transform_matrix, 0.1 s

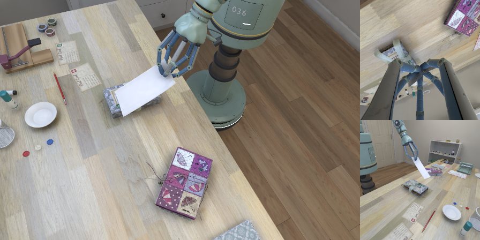R 533 -172 967, 42 -29 -86, 70 -50 51, 2, tips 0 -5 189, 10 -3 190, 5 6 190, -6 8 190, -7 -2 190. Camera 1029 -13 1574, -50 -9 -86, -32 95 8
matrix: 0.578 0.698 0.423 0.533 0.816 -0.498 -0.294 -0.172 0.005 0.515 -0.857 0.967; gripper: 0.002; thumb: 0.000 -0.005 0.189; index: 0.010 -0.003 0.190; middle: 0.005 0.006 0.190; ring: -0.006 0.008 0.190; little: -0.007 -0.002 0.190

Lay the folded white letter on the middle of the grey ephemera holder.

matrix: 0.567 0.695 0.442 0.524 0.823 -0.478 -0.305 -0.226 -0.001 0.537 -0.843 0.969; gripper: 0.000; thumb: 0.000 0.003 0.186; index: -0.005 0.002 0.184; middle: -0.003 -0.004 0.184; ring: 0.002 -0.003 0.184; little: 0.007 0.002 0.184
